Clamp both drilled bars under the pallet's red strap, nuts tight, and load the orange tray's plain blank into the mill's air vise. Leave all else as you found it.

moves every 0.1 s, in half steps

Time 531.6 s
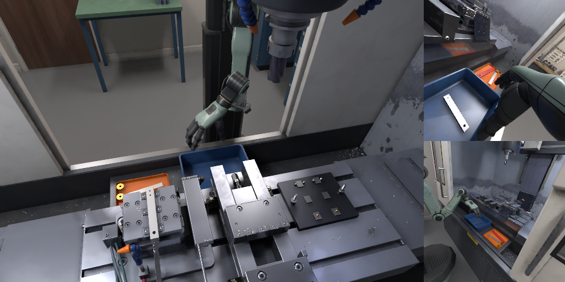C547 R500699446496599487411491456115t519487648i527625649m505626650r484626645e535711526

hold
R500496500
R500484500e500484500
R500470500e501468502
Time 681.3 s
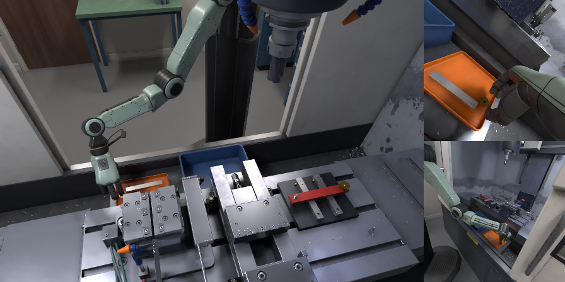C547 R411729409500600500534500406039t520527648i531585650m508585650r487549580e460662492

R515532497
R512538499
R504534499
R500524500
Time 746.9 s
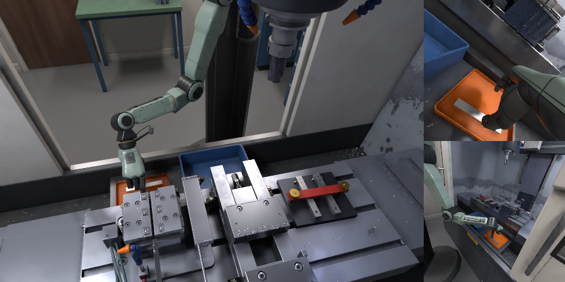C547 R435727413502600493527493404047t520511649i520601650m508552590r487549579e480677506

R500518500
R500536500
R500540500
R501534497
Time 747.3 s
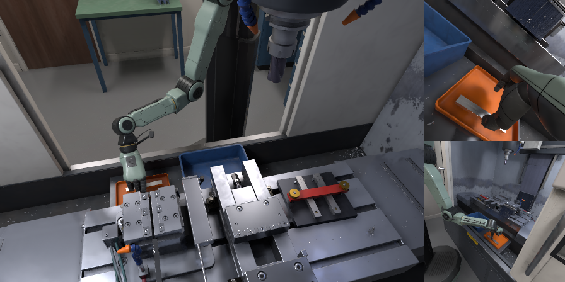C547 R435733413502600493527493404047t520511649i520601650m508552590r487549579e480677506

R502522489
R505510479
R509502474
R509500474
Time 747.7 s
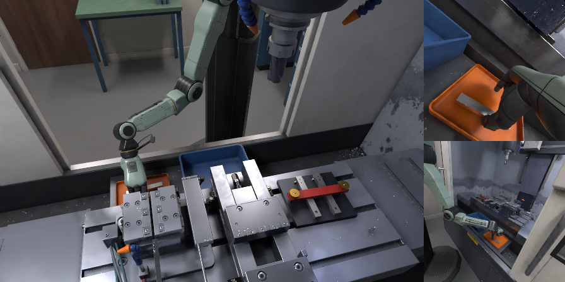C547 R436736409502600493527493404047t520510649i520601650m508552590r487549579e480676503

R504500485
hold
hold
R497488502501500497500t500501499i500498497
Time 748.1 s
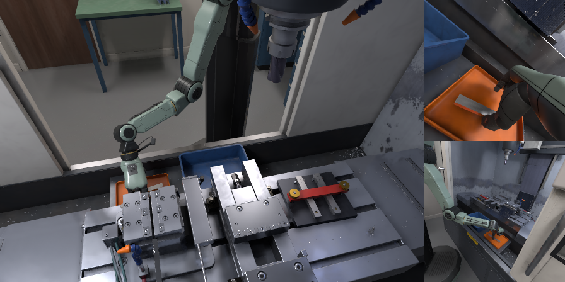C547 R436736407502600493527493404047t520511649i520601650m508552590r487549579e479675502

R492480506505500494500t500504494i500495491
R481486508510500486500t501508486i501493486
R475498513513500477500t502510482i502492485
R471502515513498474500t502509486i502491490
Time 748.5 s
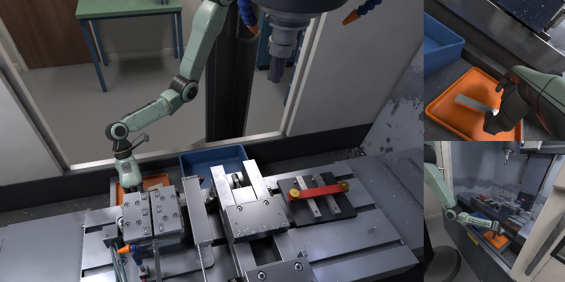C547 R433734409513599499527496404033t521520635i521592635m508552590r487549579e473671498

R471500515513498477500t501508493i502491495
R479500512512500482500t500508498i501491499
R488500508508500487500t500507500i501495500
R495498503t499497501i500499499m500500499
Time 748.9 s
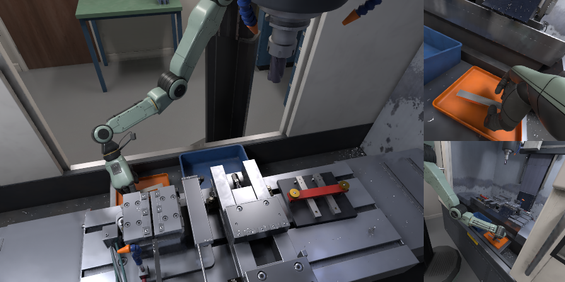C547 R429734412528596507527500404018t522530629i523581631m508552590r487549579e463664493

R497498502t500504498i501492497m500500497r500500498
Rt500499500i500499500m500500499r500500501
Rt501503500m500500501
Rt501503499i500498500m500500501r500499500
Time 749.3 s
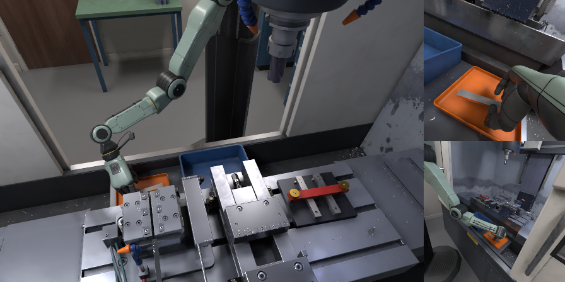C547 R429734413528596508527500404016t522530629i523579630m508552589r487549580e462664493

Rt501509497i501492497m500500496r500500496
R502502499500498500500t500499500i500501500m500500501r500499500
R502506496500494500500t499498502m500500502r500500502
R501510494500490500500t499497502
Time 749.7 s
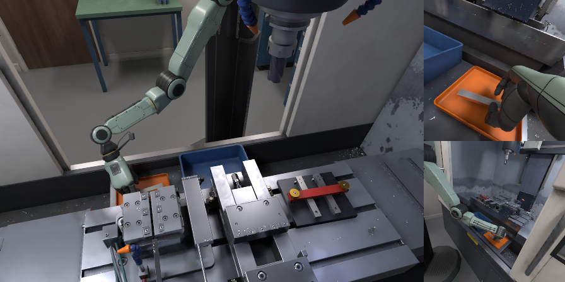C547 R429735412528596508529500404013t523533628i523578630m508552589r487548579e462663492

R502518492500484500500
R503528491500482500500
R503532493500488500500
R501532497
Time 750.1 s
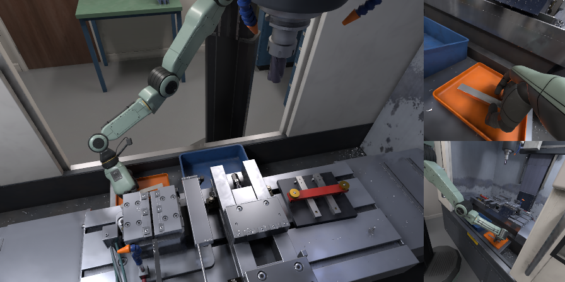C547 R430740411527596511540500408014t522533629i523580630m508552590r487548580e455654484

R500520500
R500506500
hold
hold
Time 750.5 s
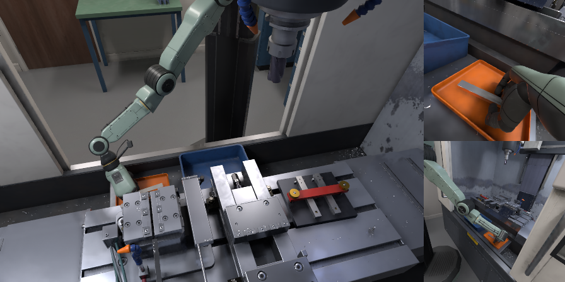C547 R430743411527596511540500408014t522533629i523580630m508552590r487548580e453651483

hold
Rt500501500
Rt500505500i500496501
hold
Ri500495500
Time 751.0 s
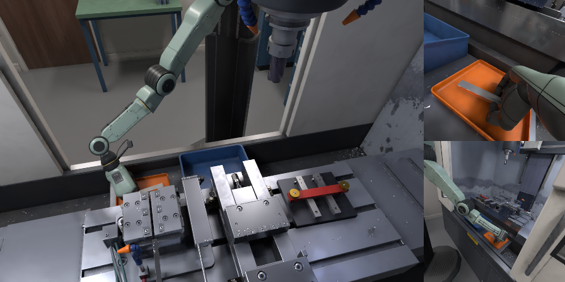C547 R430743411527596511540500408009t522537629i523577631m508552590r487548580e454652483

Ri501495500
Rt500501500i501495500
Rt500498499i500499499
Rt501503497i501495497m500500497r500500497
Rt501509495i501491495m500499496r500500496
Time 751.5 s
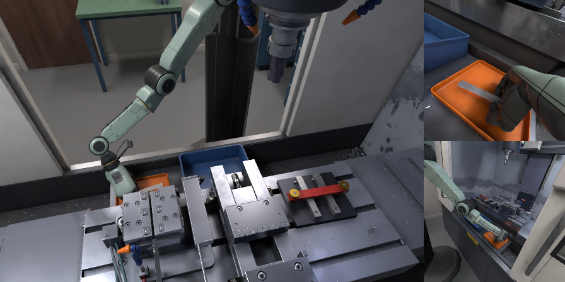C547 R430743411527596511540500408007t522537628i524573630m508552589r487548579e454652483

Rt502511495i502490495
Rt501511496i502489495m500500496r500500496
Rt501511496m500500496
Rt501512496m500500496r500500497
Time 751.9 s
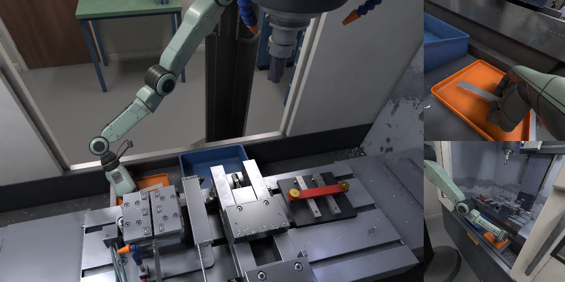C547 R430743411527596511540500408005t522538628i524572630m508552584r487548574e454652483

Rm500500496r500501497
hold
Rm500500496r500501497
R500488500
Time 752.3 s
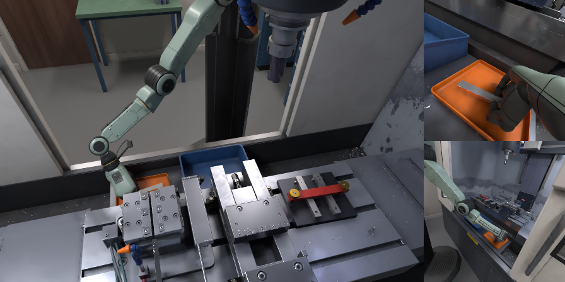C547 R430743411527596511540500408005t522538628i524572631m508552579r487550571e454652483

R500472500i502488494m500501497r500501497
R500458500499504498500
R501448502496508498500
R501440502495510496500m500501499r500501499
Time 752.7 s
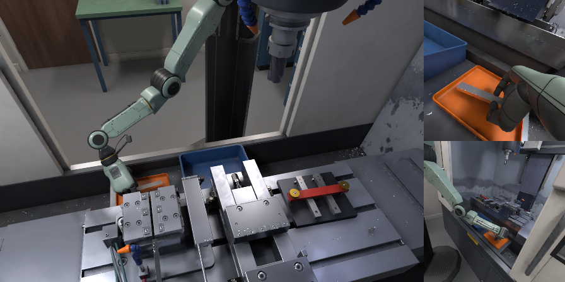C547 R429734411527596509537498407005t522539628i524572631m508553576r487550568e459659488

R501436502492512496500
R501440502492512496500
R501456502495510496500
R500474500498506497500
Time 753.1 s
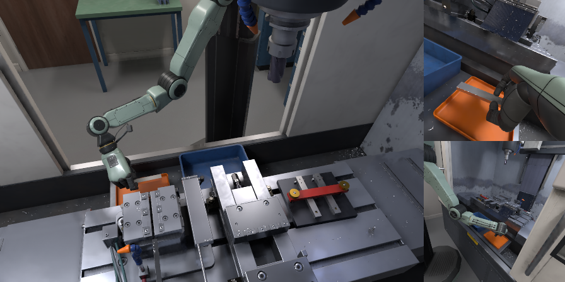C547 R430722411530596501528492404005t522539628i524572631m508554575r487551567e463665494

R500490500
hold
hold
hold
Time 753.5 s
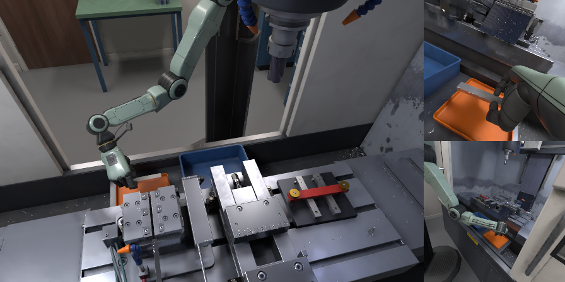C547 R430721410530595501527492404005t522539628i524572631m508554575r487551567e464665495

R496484501499506498500
R492468498498514497500
R490452500497522495500
R489440498495528493500
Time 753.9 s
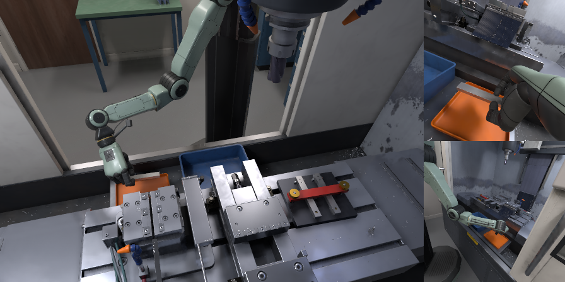C547 R428714410532595496517490402005t522539628i524572631m508554575r487551567e465667497

R488430496497532492500
R492426496497534492500
R497424495497534492500
R501426494497534492500
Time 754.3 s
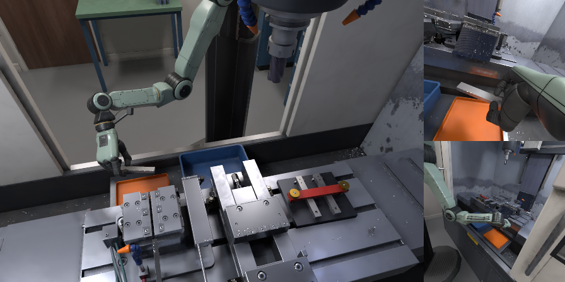C547 R426700409535593486494487401005t522539628i524572631m508554575r487551567e469671501

R506428491497536492500
R510430490497536492500
R515430490497536492500
R521430488500536493500
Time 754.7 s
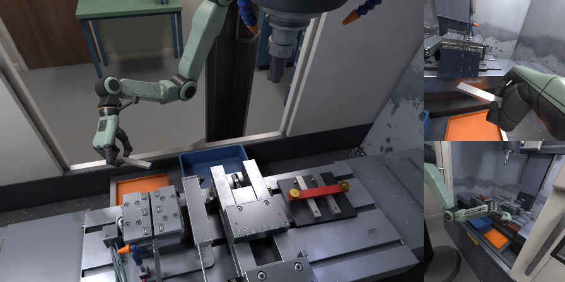C547 R428682406534590473463486408005t522539628i524572631m508554575r487551567e474673503

R527430486500534493500
R529432485499534491500
R529434485499536491500
R530434484500536493500
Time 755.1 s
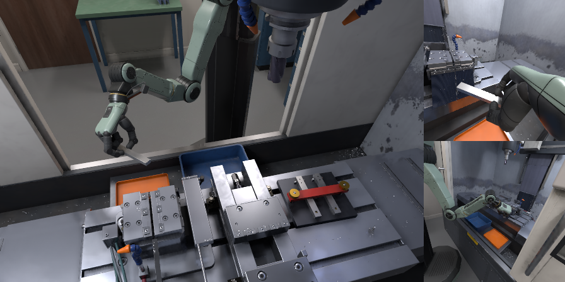C547 R433668403531588464441488420005t522539628i524572631m508554575r487551567e478674500

R532436480500534493500
R535440473500534493500
R539442461501536494500
R544448448502536496500
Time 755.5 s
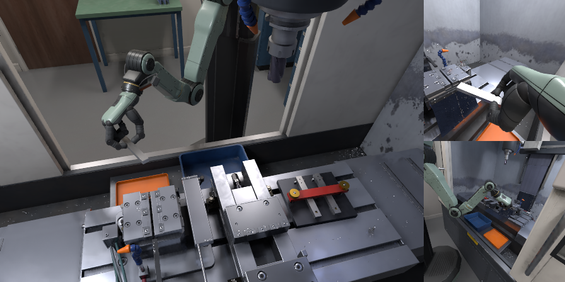C547 R440654398524587456421492439005t522539628i524572631m508554575r487551567e481671491

R549458430503534498500
R551470416504532499500
R550486410507528500500
R549496406510522500500
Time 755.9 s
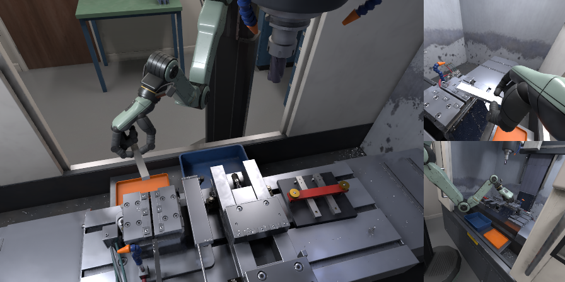C547 R451646378513588454407495464005t522539628i524572631m508554575r487551567e489663474

R548502404510520500500
R545506406510518500500
R537518416511516502500
R530528431511512502500
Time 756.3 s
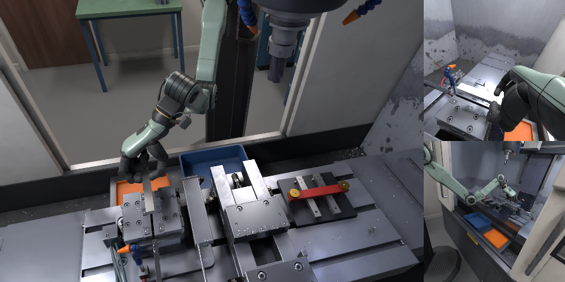C547 R460647360508591459403498476005t522539628i524572631m508554575r487551567e496650459

R519532453511506502500
R507530475508502502500
R500518490504500502500
hold
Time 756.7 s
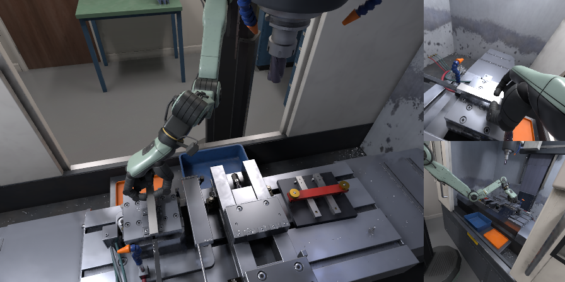C547 R463654351505594466402498481005t522539628i524572631m508554575r487551567e499645454

hold
hold
R500508500496498501500
R500516500493498500500
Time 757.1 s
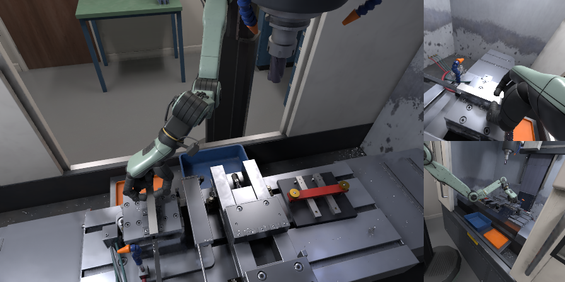C547 R463654351504594466402497480005t522539628i524572631m508554575r487551567e499646455

R500516500
R500512500496500501500
R500510500
R500508500
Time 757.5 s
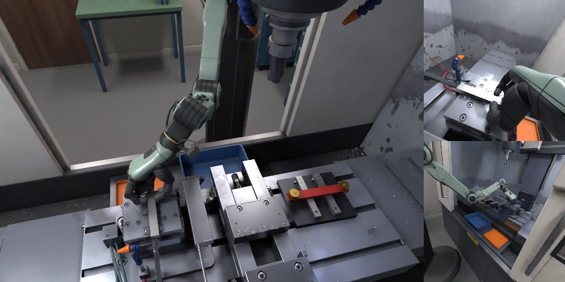C547 R463658351504593463402496480005t522539628i524572631m508554575r487551567e499649457

R497506499
R497506499
R501502497
R501502494
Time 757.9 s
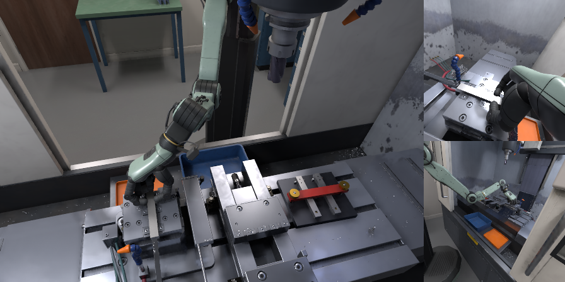C547 R463659351504593462402496480005t522539628i524572631m508554575r487551567e499649458

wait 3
Rt501505498i501494497
Rt500501500i500499500
Rt500499500i500501500
Rt500499500
Rt500499500i500501500
Rt500498500i500501500
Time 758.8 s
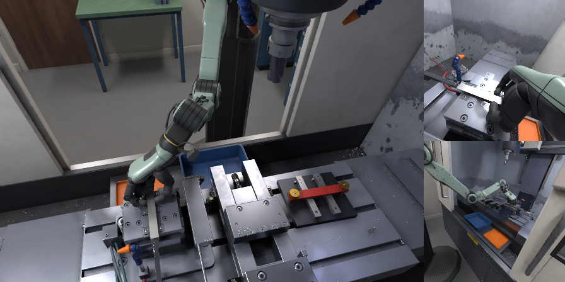C547 R463659350504593462402496480008t522537628i524574631m508554575r487551567e499649457

Rt500494501i499505500m500500501r500500501
Rt500492502i499507499m500499506r500498506
Rt500492501m500498509
Ri500502500m500498509r500499506
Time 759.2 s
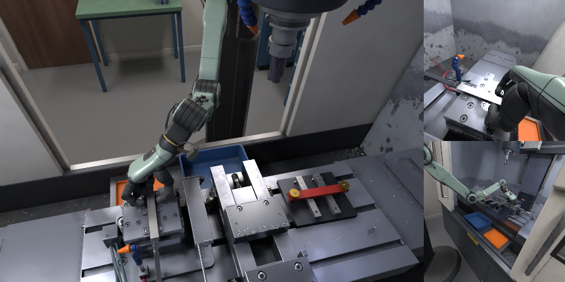C547 R463659350504593462402496480017t522531629i523581630m508552581r487549572e499649457

R502494499m500500507r500499506
R502480499m500501505r500499506
R502466511498496504500t500501500
R506460530497494509500t500504500
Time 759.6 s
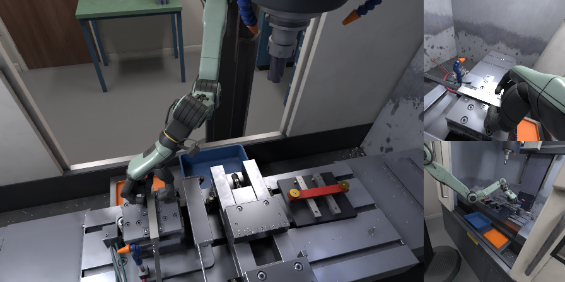C547 R463655351504592462402495478020t522528629i523581631m508552589r487548579e499649457

R510460549494490516500
R511462563491486523500
R512466574489486527500
R513464576487486526500
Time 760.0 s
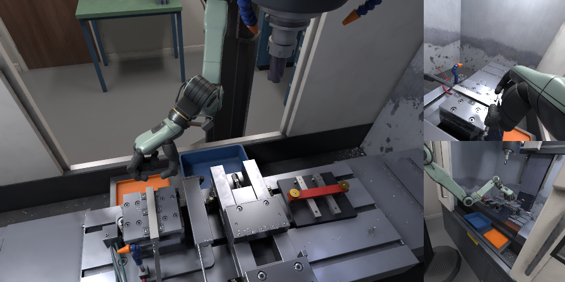C547 R465647362494590457406481472016t522531629i523581631m508553589r487548579e503659467

R515464575485484525500
R513466576485484525500
R513468571484486523500
R510472561485488517500
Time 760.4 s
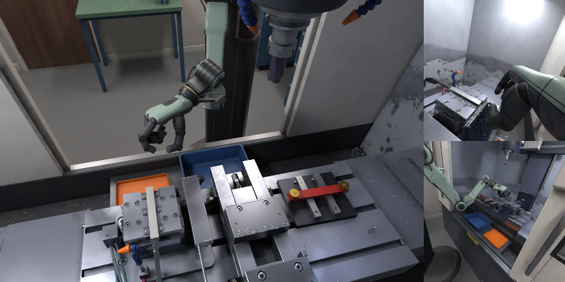C547 R468638380482581444417457464016t522531629i523581631m508553589r487548579e505671483

R508478548487490514500
R507484534491494511500
R505490521495496506500
R501496509
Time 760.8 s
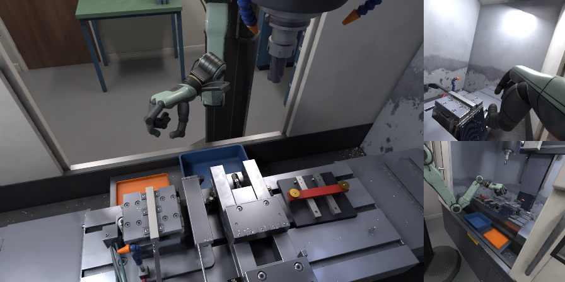C547 R470634388479576438423448463016t522531629i523581631m508553589r487548579e506675491

hold
hold
hold
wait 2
R501500497
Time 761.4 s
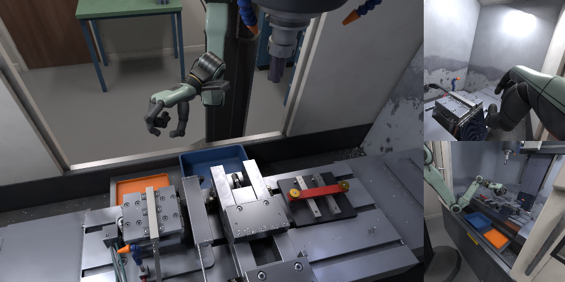C547 R470634388479575438423448463016t522531629i523581631m508553589r487548579e506676492

R501502497
hold
hold
hold
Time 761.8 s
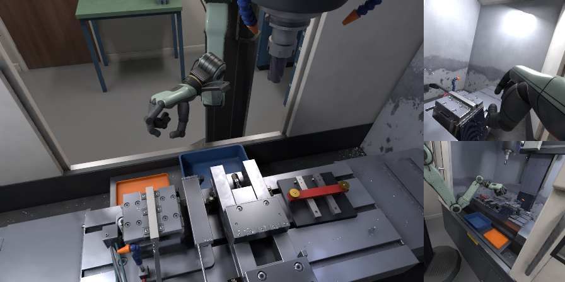C547 R470634388479575438423448463016t522531629i523581631m508553589r487548579e506676492

hold
hold
hold
hold
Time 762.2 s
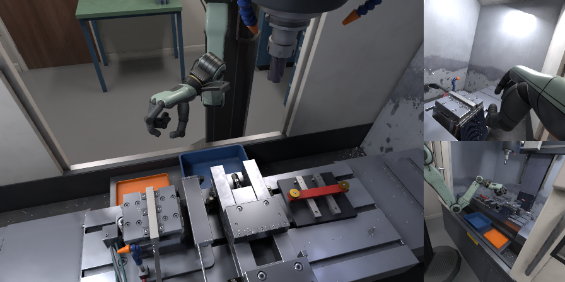C547 R470634388479575438423448463016t522531629i523581631m508553589r487548579e506676492

hold
hold
hold
hold
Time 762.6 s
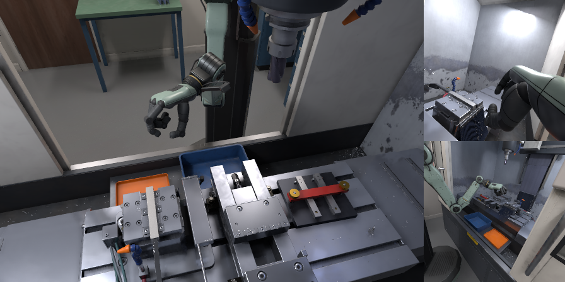C547 R470634388479575438423448463016t522531629i523581631m508553589r487548579e506676492

done
